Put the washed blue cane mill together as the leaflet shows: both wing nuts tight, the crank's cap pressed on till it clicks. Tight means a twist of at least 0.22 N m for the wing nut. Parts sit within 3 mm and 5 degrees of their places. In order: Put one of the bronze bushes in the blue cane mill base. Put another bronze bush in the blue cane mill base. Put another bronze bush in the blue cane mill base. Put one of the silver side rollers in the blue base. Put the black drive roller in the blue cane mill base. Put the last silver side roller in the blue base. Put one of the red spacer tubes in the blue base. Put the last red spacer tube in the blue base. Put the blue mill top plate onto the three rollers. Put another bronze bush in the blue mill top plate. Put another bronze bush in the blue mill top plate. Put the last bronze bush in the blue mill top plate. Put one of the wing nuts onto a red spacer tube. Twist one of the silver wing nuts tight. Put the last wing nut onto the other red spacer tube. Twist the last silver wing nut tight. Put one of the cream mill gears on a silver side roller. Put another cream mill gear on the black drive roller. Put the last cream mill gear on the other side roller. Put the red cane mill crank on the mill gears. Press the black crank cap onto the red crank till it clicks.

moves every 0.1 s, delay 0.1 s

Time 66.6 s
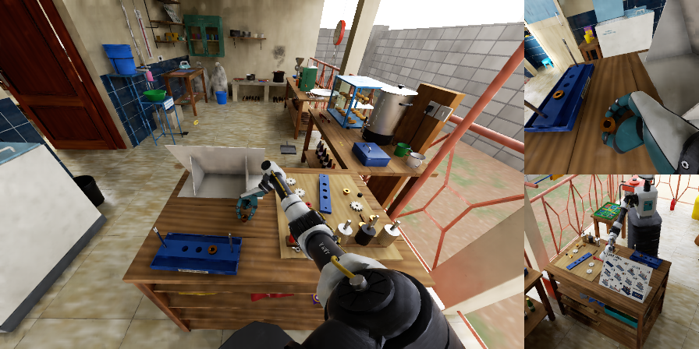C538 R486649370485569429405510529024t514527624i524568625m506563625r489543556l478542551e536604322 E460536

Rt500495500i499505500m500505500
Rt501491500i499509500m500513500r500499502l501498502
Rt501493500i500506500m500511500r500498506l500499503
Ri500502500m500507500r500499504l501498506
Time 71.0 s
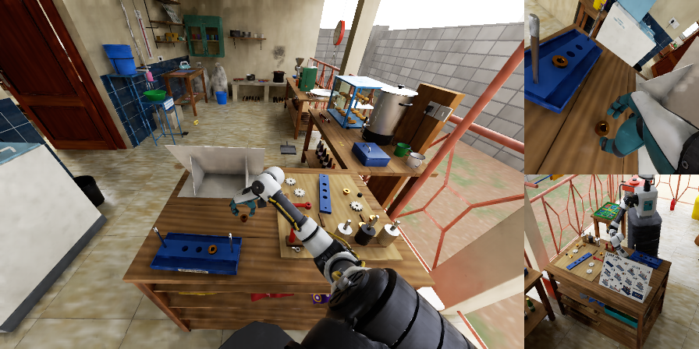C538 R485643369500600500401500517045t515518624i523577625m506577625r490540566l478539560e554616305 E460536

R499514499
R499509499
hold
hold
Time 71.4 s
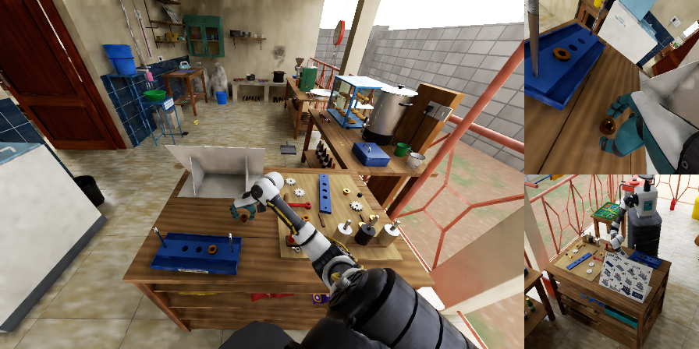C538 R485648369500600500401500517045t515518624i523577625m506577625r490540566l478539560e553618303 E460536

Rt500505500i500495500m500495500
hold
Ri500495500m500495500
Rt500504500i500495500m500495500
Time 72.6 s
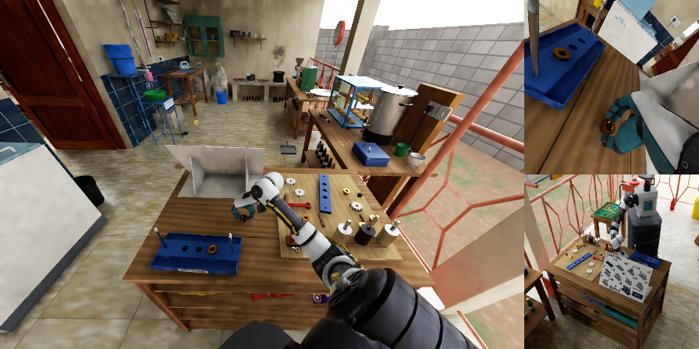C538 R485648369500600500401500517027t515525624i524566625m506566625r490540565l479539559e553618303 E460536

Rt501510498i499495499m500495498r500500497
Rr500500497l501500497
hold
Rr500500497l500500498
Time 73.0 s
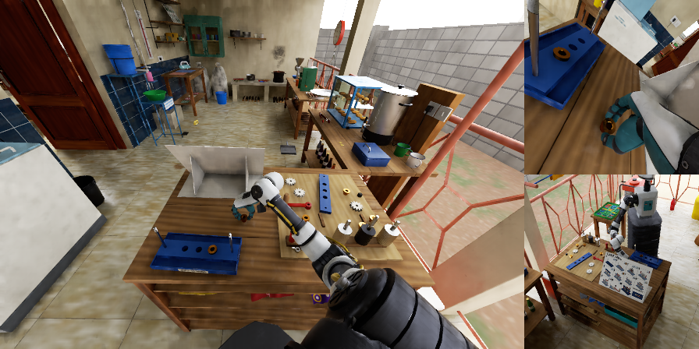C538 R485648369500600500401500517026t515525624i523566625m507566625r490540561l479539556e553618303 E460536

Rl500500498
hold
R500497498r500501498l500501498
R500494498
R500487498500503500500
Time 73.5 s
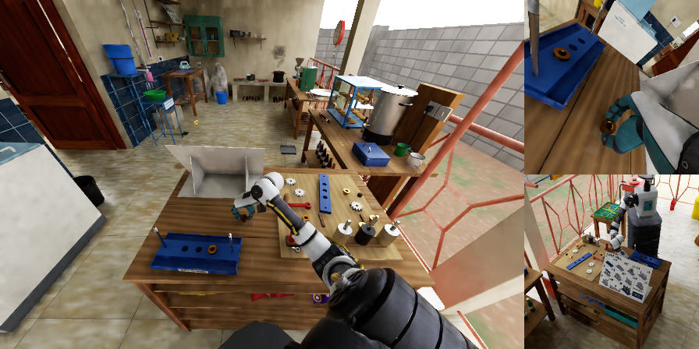C538 R485648368500600500401500517026t515525624i523566625m507566625r490540558l479540553e553618303 E460536

R500478497500507500500r500501498l500501499
R500472496500512500500
R501471494500517500500
R501472493500520500500r500502499l500501499
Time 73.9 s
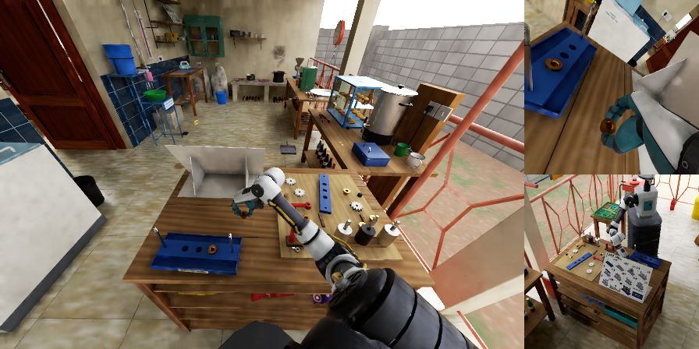C538 R485640368500600500404500528026t515525624i523566625m507566625r490541556l478541552e555617304 E460536

R501472492500521500500t501512497i499494498m499494498
R501473492500520500500t501513497i499493498m499493498
R501474492500520500500t501514497
R500477493500518500500
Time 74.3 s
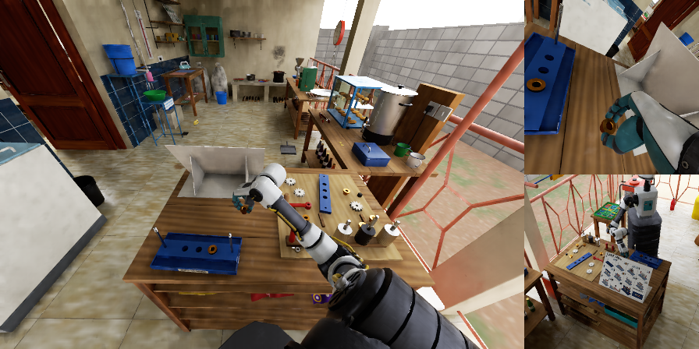C538 R486629365500600500416500554026t515526624i523565625m506566625r490543556l478542551e556617303 E460536

R500481494500514500500
R500487496500509499500
R500493498
hold
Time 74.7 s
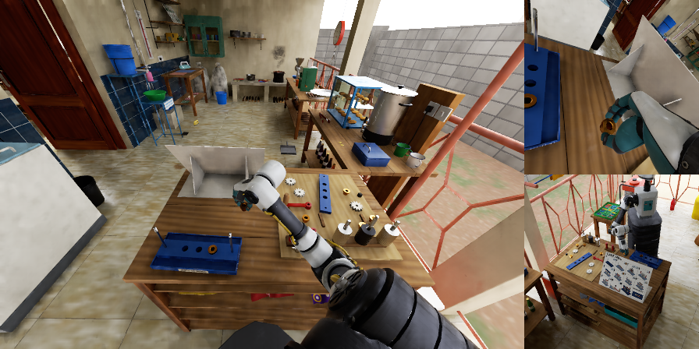C538 R486623364500600500427500568026t515526624i523566625m506566625r490543556l478542551e552620302 E460536

R500498498500500500500
hold
hold
hold
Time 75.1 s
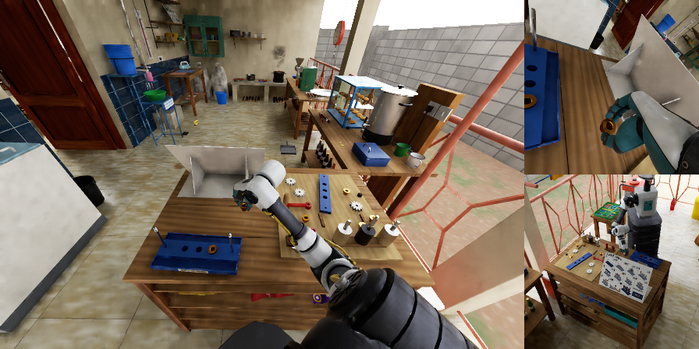C538 R486623363500600500427500568026t515526624i523566625m506566625r490543556l478542551e552620302 E460536

hold
R498499499
hold
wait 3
B498508506
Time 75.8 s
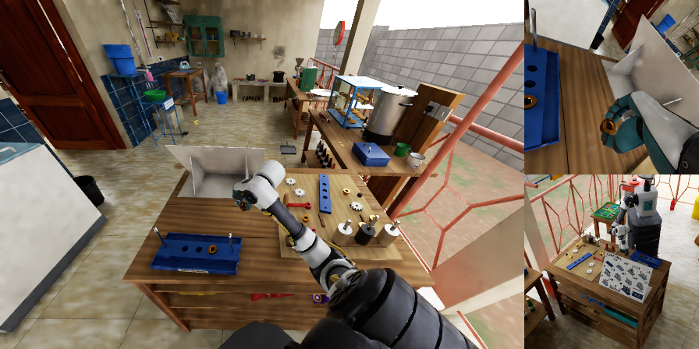C538 R486623363500600500427500568026t515526624i523566625m506566625r490543556l478542551e551620302 E460536

B494520517
B489533528
B486541535
B485546539
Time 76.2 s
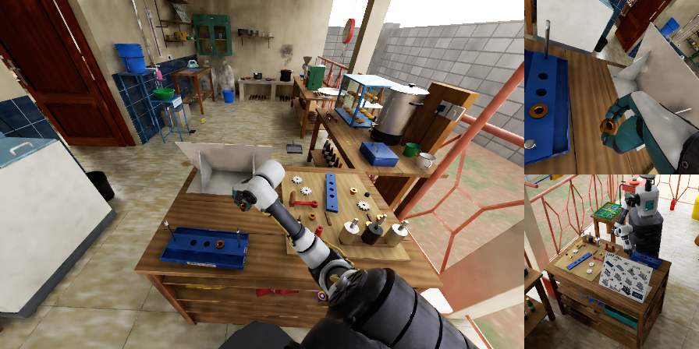C539 R485624362500600500427500568026t515526624i523566625m506566625r490543556l478542551e549620299 E460536

B486544538
B488536531
R503501503 B492525522
B496511511
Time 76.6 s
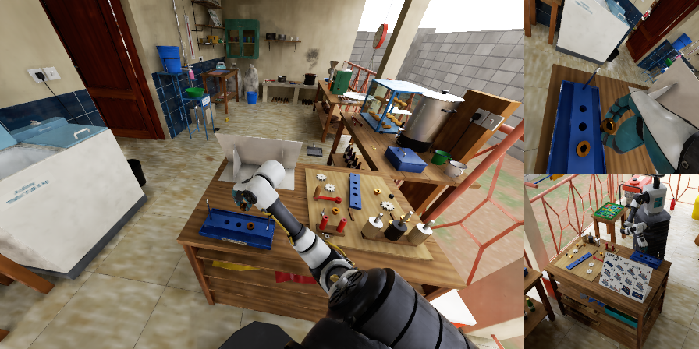C538 R487623364501600500427500568026t515526624i523566625m506566625r490543556l478542551e553620303 E460536

hold
hold
Rt500514497
hold
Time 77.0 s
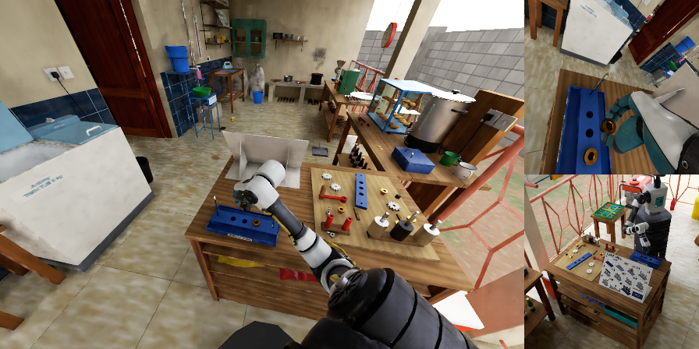C538 R486624364500600500427500568026t515526624i523566625m506566625r490543556l478542551e551620302 E460536

hold
hold
hold
hold
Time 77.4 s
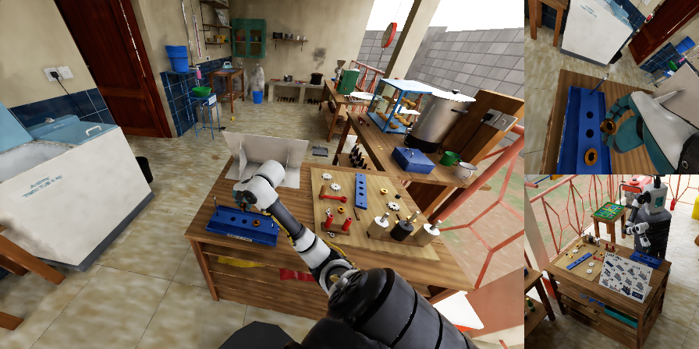C538 R486623363500600500427500568026t514526624i523565625m506566625r490543556l478542551e551620302 E460536

hold
hold
R499504497500504500500
R499511496500508500500
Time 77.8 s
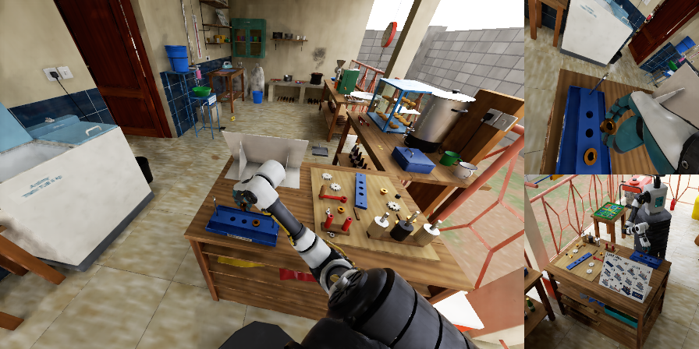C538 R486623363500600500427500568026t514526624i523565625m506566625r490543556l478542551e551620301 E460536

R499516495500511500500
R499516496500512500500
R499516497500513500500
R499516497500512499500
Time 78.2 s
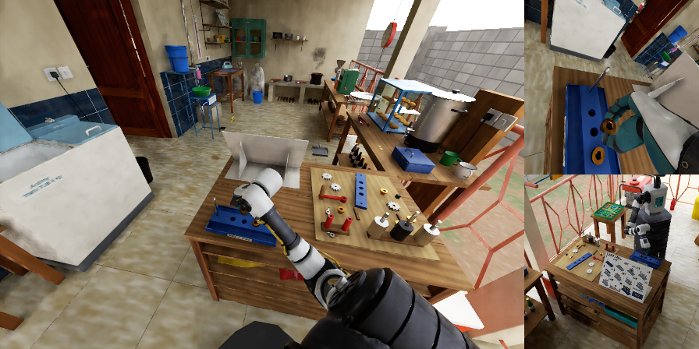C538 R486629362500600500436500577025t514526624i523565625m506566625r490543556l478542551e546625295 E460536

R500517498501509499500
R500517498501505500500
R500512499
R500504499500501500500
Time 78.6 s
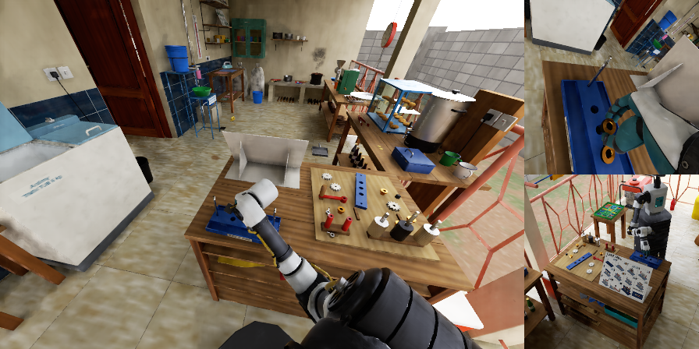C538 R486637362500600500447500585025t514526624i523565625m506566625r490543556l478542551e541629288 E460536

hold
hold
R499500499500500498500
R498503499t502514496
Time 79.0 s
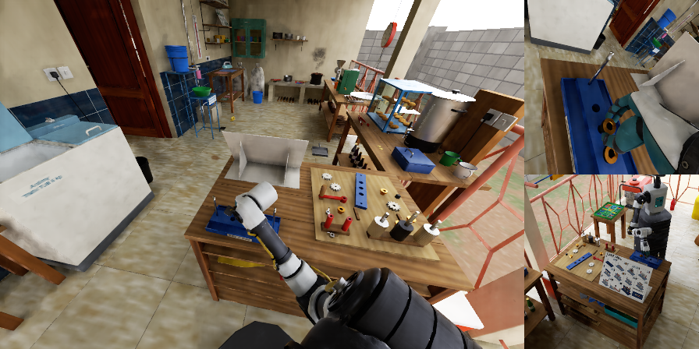C538 R486638362500600500448500585025t514526624i523565625m506566625r490543556l478542551e541630287 E460536

R498506499501500498500
R500507499
R500508498
R500508499
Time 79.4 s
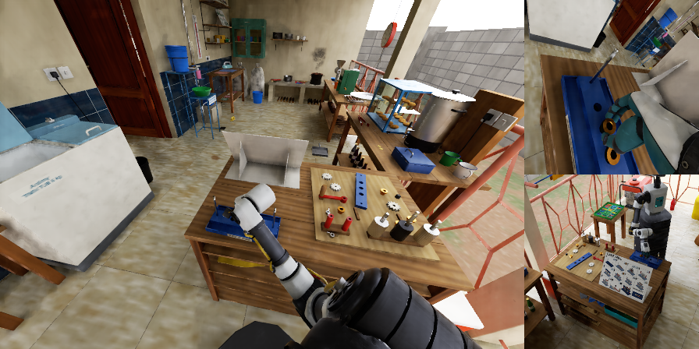C538 R486641362502600500448501585025t515526624i523565625m506566625r490543556l478542551e538631285 E460536

R500505499
hold
hold
hold
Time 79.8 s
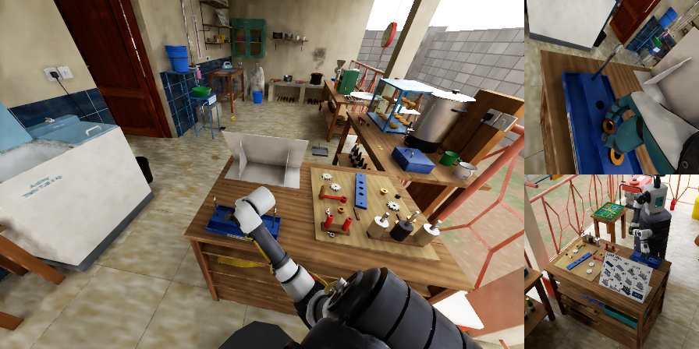C538 R486643362503600500448501585025t515526624i523566625m506566625r490543556l478542551e539631284 E460536

Rt501507499i500497500m500496499
Rt500501500i500499500m500499500
Rt500498500i500502500m500502500
R499499499t500496500i500504500m500504500
Rt500495500i500507500m500507500r500499502l500499501
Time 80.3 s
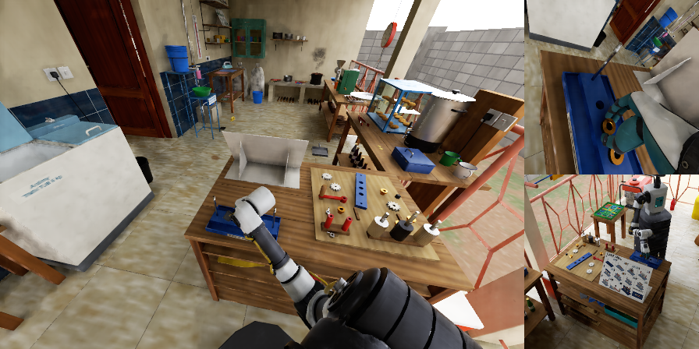C538 R486643362503600500448501585028t515524625i524566626m506567626r490543556l478542551e539631284 E460536

Ri500507500r500497503l501497503
Rt500498500i500507500m500503500r500498506l500499504
Rr500499504l501499506
R500496499r500500503l501499505
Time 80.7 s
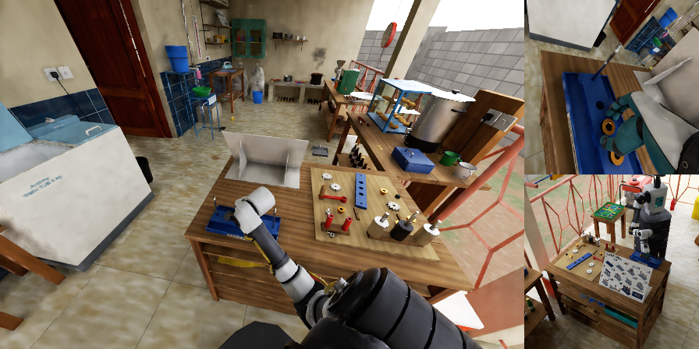C538 R486643362502600501448501585039t514520624i524574625m506574626r490541559l478540553e539631284 E460536

R500491499r500500502
R502486502t500497500i500502500m500503500r500500502l500500502
R507484506i500501500r500500502
R515483515500501500500r500500502l500500501
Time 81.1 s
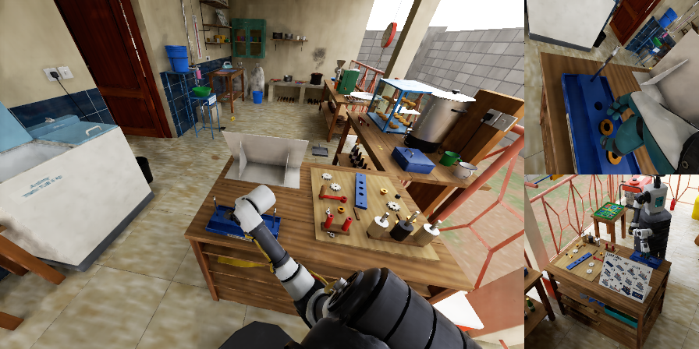C538 R486641362503600500448501585041t515519624i524576625m506574626r490540563l479539558e539630285 E460536

R524482523500502501500i500499500r500500502
R530481530500502501500r500500502
R534482534500502500500
R535483535500503500500
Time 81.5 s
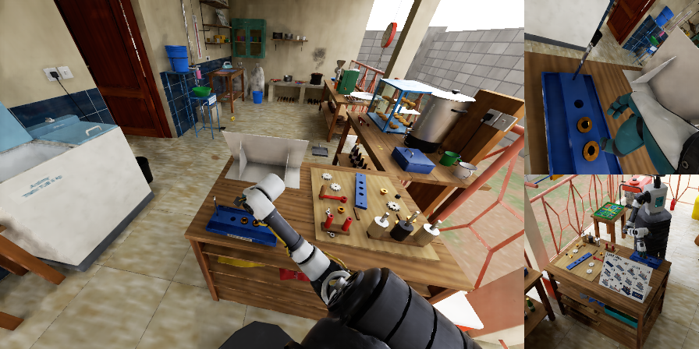C538 R495635371502600500449501586045t514517624i524576625m506576626r490540565l479539559e554622297 E460536

R535483535500503501500
R535483535500503501500
R533484534500504500500
R529486530501504500500
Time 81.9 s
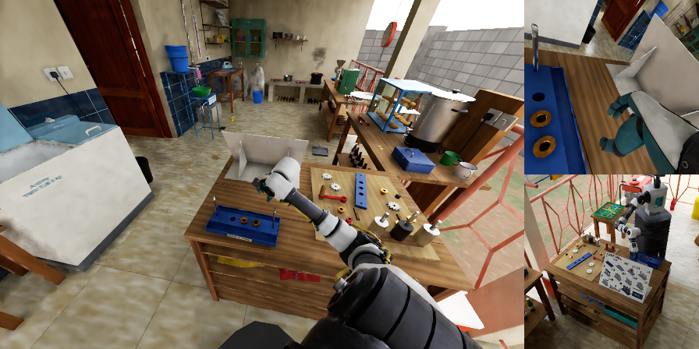C538 R509629385502600500452501588045t514517624i524576625m506577626r490540566l479539559e572605307 E460536

R522489524501504500500
R514492515
R506495507
hold
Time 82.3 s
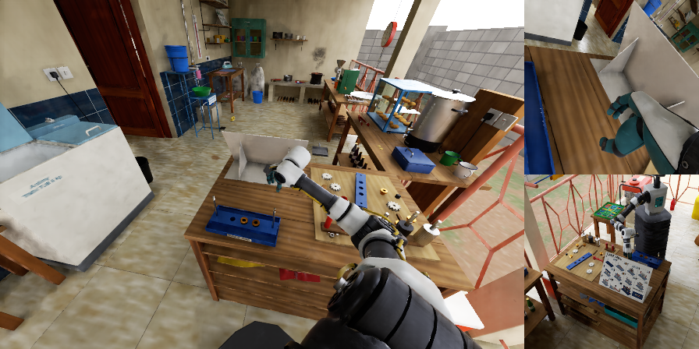C538 R518625395501600500457501590045t514517624i524576625m506577626r490540566l479539559e576596312 E460536

hold
hold
B500498497
B500490488
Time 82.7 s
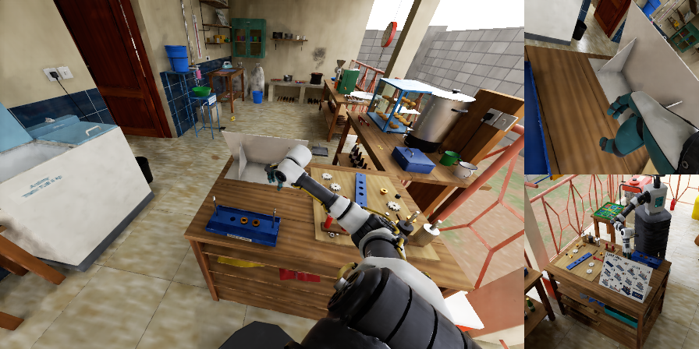C538 R519625396502600500457501590045t514517624i524576625m506577626r490540566l479539559e577596312 E460536

B501480476
B501470463
B500463454
B500457447
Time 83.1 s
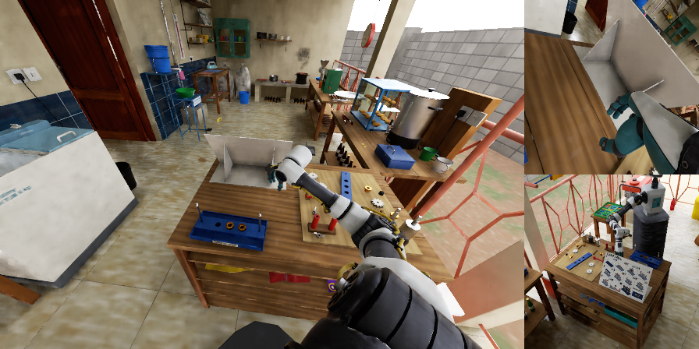C538 R520625397502600500457501590045t514517624i524576625m506577626r490540566l479539559e575596312 E460536

B500455444
R499497497 B500456445
B500458448
B500464454
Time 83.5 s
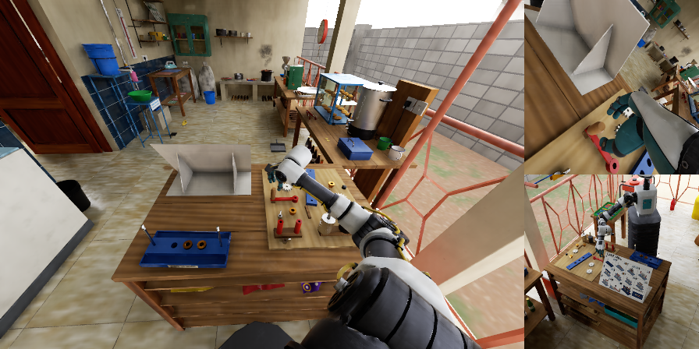C538 R519625396502600500457501590045t514517624i524576625m506577626r490540566l479539559e573595311 E460536

B500472464
B500481477
B500492490
hold
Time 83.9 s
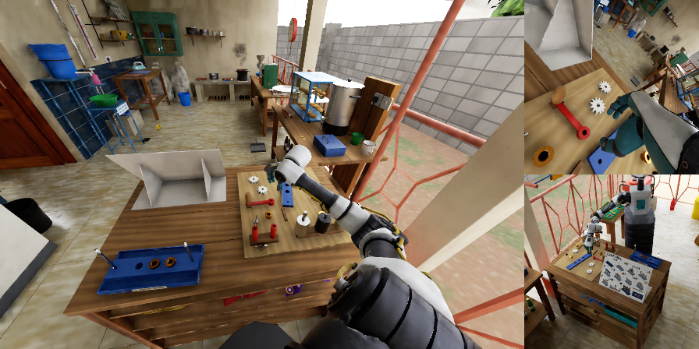C538 R518625395501600500457501590045t514517624i524576625m506577626r490540566l479539559e575596311 E460536

hold
hold
hold
hold
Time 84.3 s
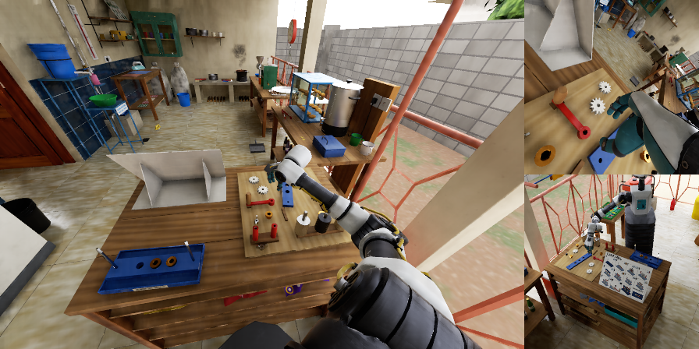C538 R519624396502600500457501590045t514517624i524576625m506577626r490540566l479539559e577596312 E460536

hold
hold
hold
R510501506
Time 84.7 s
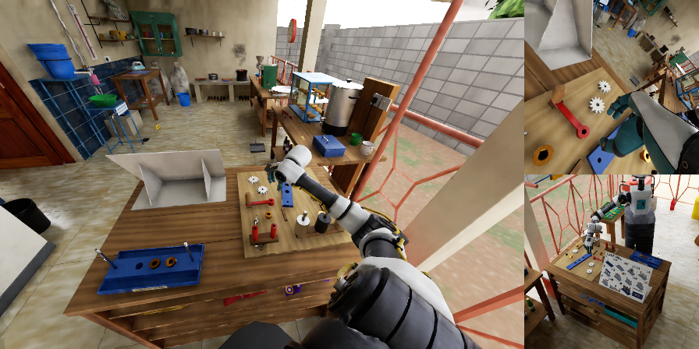C538 R519625396502600500457501590045t514517624i524576625m506577626r490540566l479539559e577596312 E460536

R522504514
R534508521
R539510525
R544511527500501501500
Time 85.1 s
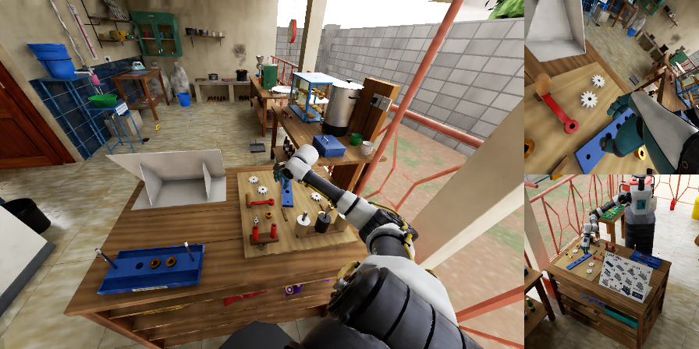C538 R528628402502600500457501590045t514517624i524576625m506577626r490540566l479539559e580591312 E460536

R545510528
R545510527501501500500
R545510527501501500500
R544510526
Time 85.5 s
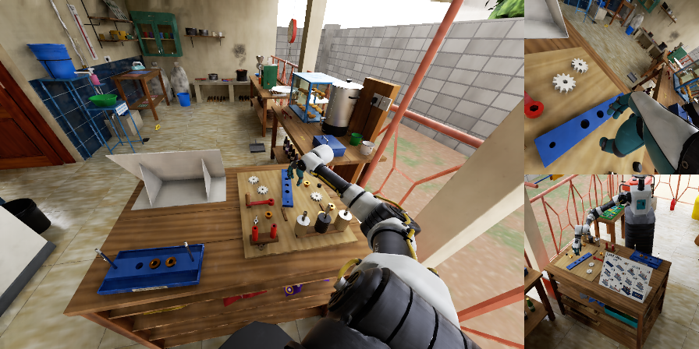C538 R546632413501600500458500591045t514517624i524576625m506577626r490540566l479539559e580587314 E460536

R542509525
R533508519
R524505513
R513502506
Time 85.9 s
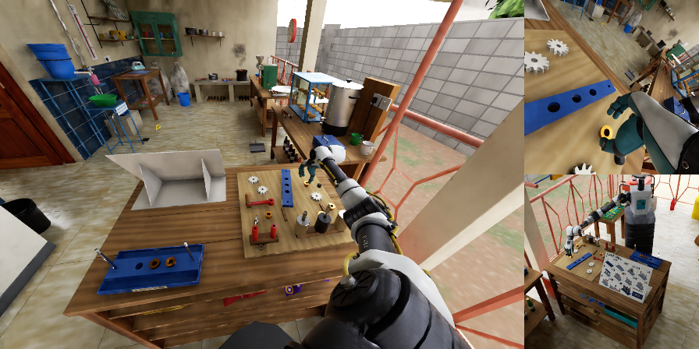C538 R561637423500600500458500591045t514517624i524576625m506577626r490540566l479539559e571588320 E460536

hold
hold
hold
hold
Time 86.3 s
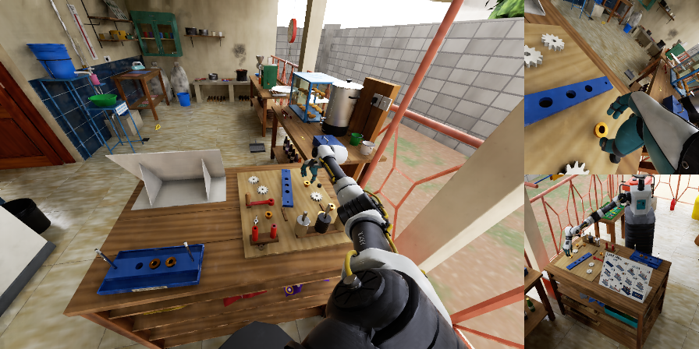C538 R564637424501600500458500591045t514517624i524576625m506577626r490540566l479539559e568587323 E460536

hold
hold
R500497497
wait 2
R500497497
hold
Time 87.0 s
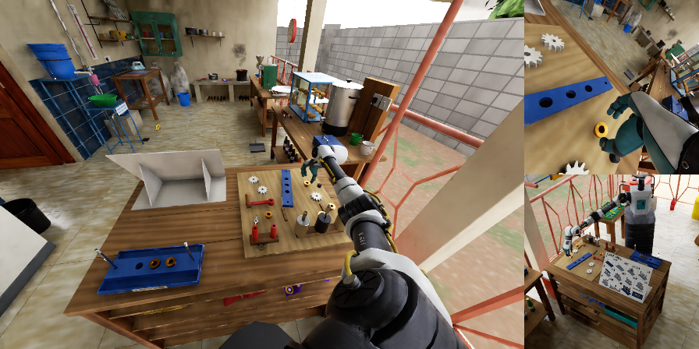C538 R564637424501600500458500591045t514517624i524576625m506577626r490540566l479539559e568587323 E460536

hold
R500504497
R500509496500501501500
R500512496
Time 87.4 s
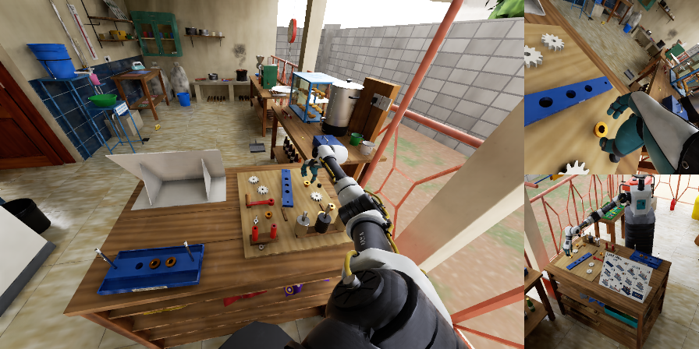C538 R564638424501600500458500591045t514517624i524576625m506577626r490540566l479539559e568587322 E460536

R500510497
R499509498
R499508498
R499504497
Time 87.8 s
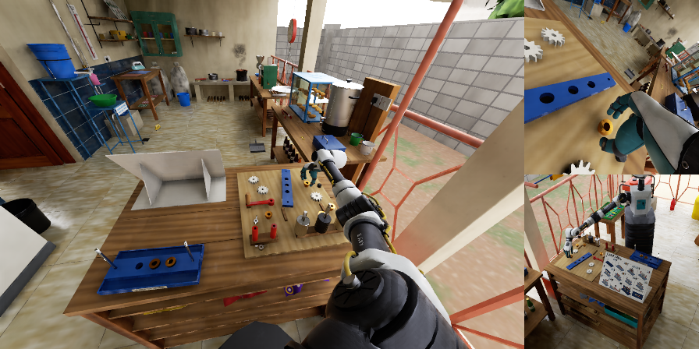C538 R564643424500600500459500591045t514517624i524576625m506577626r490540566l479539559e567589322 E460536

hold
hold
Rt501505500i500495500m500494500
hold
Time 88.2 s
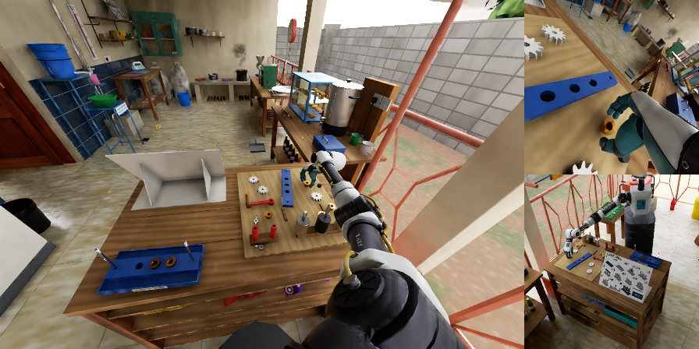C538 R564645424500600500459500591045t514517624i524576625m506577626r490540566l479539559e566589322 E460536

Rt500505500i500495500m500494500
Rt500504500i500495500m500494500
Rt500504500i500495500m500494500
Rt500504500i500495500m500494500
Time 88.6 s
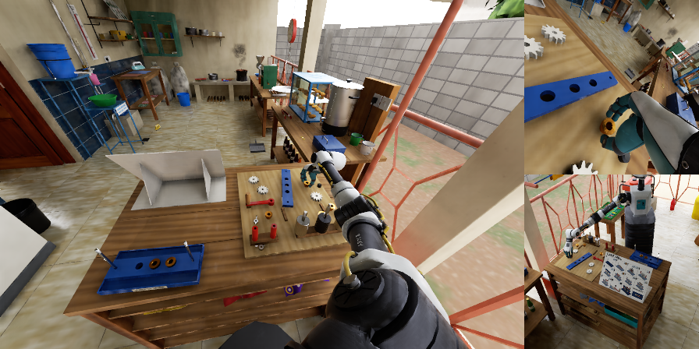C538 R564645424500600500459500591033t515522624i524570625m506569626r490540566l479539559e566589322 E460536

Rt500505500i500495500m500494500
Rt500500499i500494500m500499499
Rt500506499i500498499m500497498
Rt501512497i499497498m500495497r500500497l500500498
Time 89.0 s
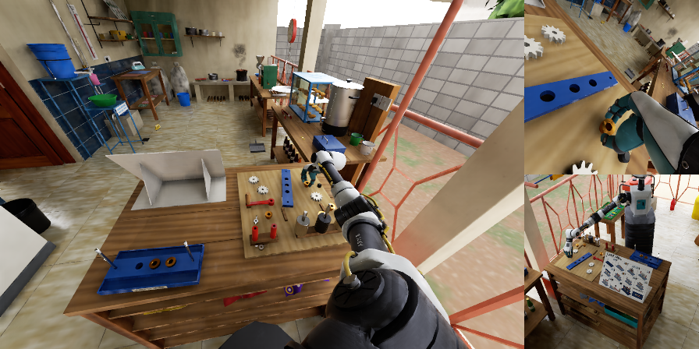C538 R564644424500600500459500591027t515524625i524565626m506565626r490540566l479539559e566589322 E460536

Rt501515497i499497498m500494498l501500497
Rt501511498m500495499
Rr500500497l501501497
hold
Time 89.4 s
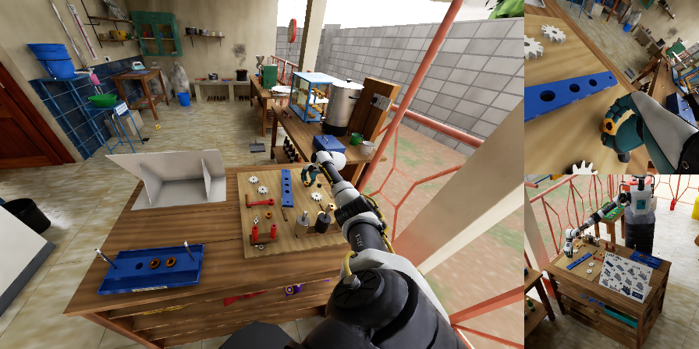C538 R564645424500600500459500591025t515525624i524566625m506565625r490540563l479539557e566589322 E460536

Rm500494498r500500497l500500498
Rr499500497l500500498
R500496498
R500493498t500510498r500501497l500501498
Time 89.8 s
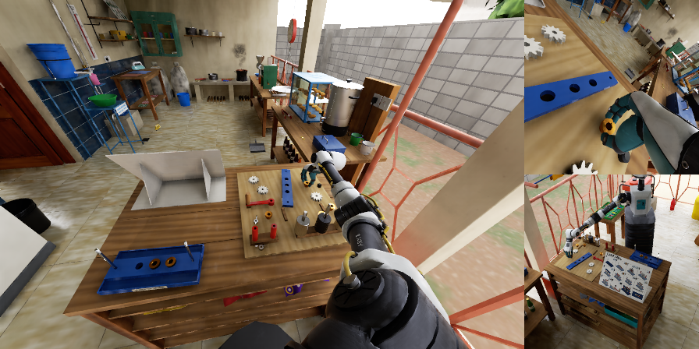C538 R564645424500600500459500591026t515525624i524566625m506565626r490540560l479540554e566589322 E460536

R496487496
R490479493500501500500
R480472489500502500500r499501499l500501499
R469467485501503500500
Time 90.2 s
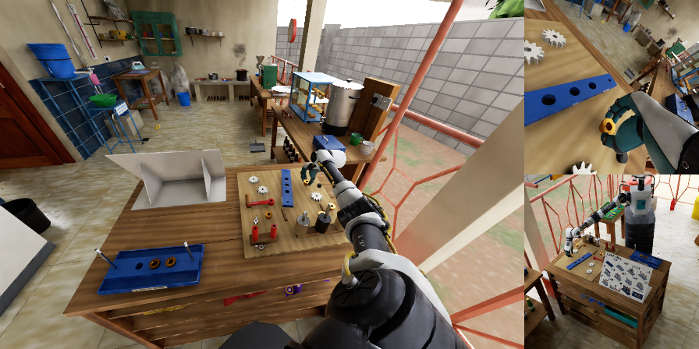C538 R562641423500600500459500591026t515525624i524566625m506565626r490541557l479541552e569589321 E460536

R462465481500503500500t500512497i499495499m500494497r499501499l500501499
R459466479500503500500t500514497i499494499m500493497r500501499
R464470481t500514496
R471477484
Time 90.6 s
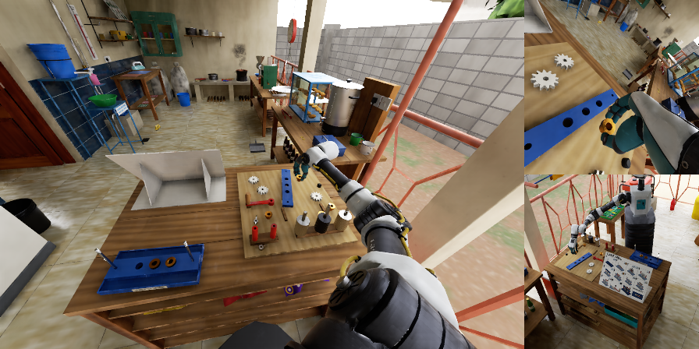C538 R549628417500600501463500593025t515525624i524566625m506565625r490542556l478542551e578587316 E460536

R482484490
R491492494i499493498r500501500
hold
hold
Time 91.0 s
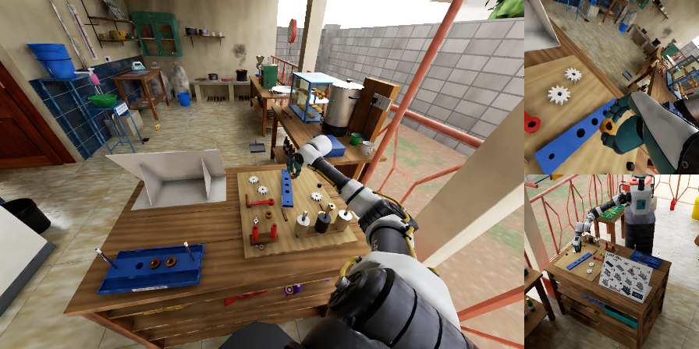C538 R541622413500600501464500593025t515526624i524566625m506565625r490543556l478542551e580586316 E460536

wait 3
R500498499
hold
R500498499
R500498499
hold
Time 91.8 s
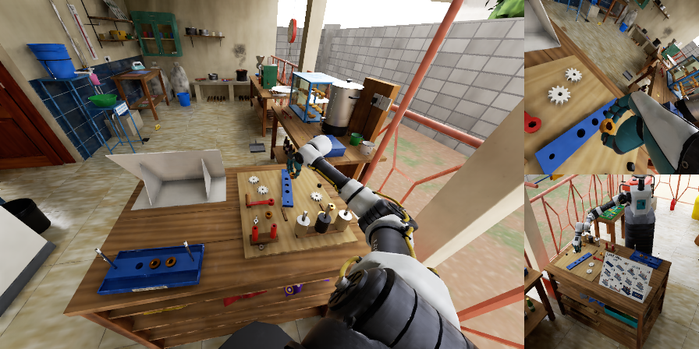C538 R541622413500600500463500593025t515526624i524565625m506565625r490543556l478542551e579586316 E460536

hold
B499502503
B497507512
B494515525
B490524539
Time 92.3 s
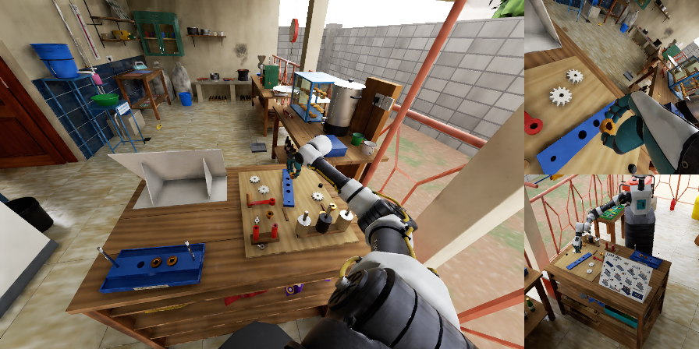C538 R540623413500600500464500593025t515526624i524565625m506565625r490543556l478542551e579586315 E460536

B487531550
B485537560
B483541567
B480544572
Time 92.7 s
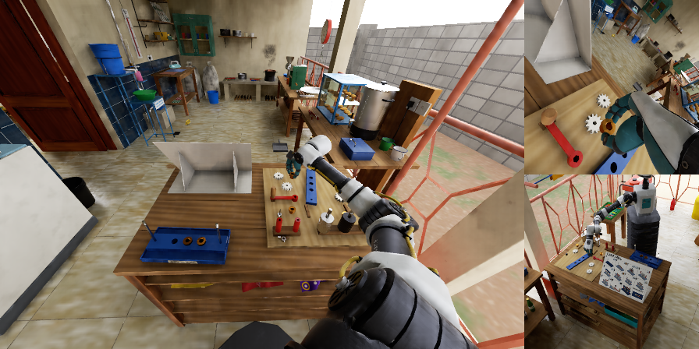C538 R540622413500600500463500593025t515526624i524565625m506565625r490543556l478542551e579586315 E460536

B479545576
B480545576
B481544573
B482541568
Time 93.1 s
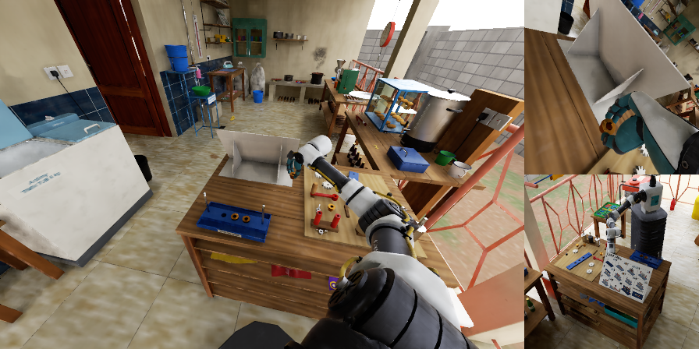C538 R541622413500600500463500593025t515526624i524565625m506565625r490543556l478542551e580586316 E460536

B484537561
B487531550
B490524539
B493516527
